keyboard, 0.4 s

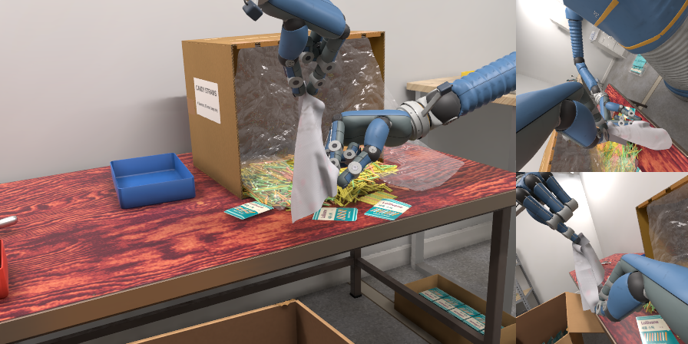R 147 337 1070, -48 59 -65, -87 -27 41, 0, tips 26 58 199, 31 82 200, 11 72 101, -19 69 90. L 87 140 1039, -9 87 49, -96 6 -27, 0, tips 27 -60 199, 31 -86 201, 11 -71 104, -19 -68 92. Camera 473, -2 29 96, 100 6 0

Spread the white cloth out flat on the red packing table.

R> a3 r13 s15 i5 e4 l1 L> a26 f8 s28 i1 q13 l6
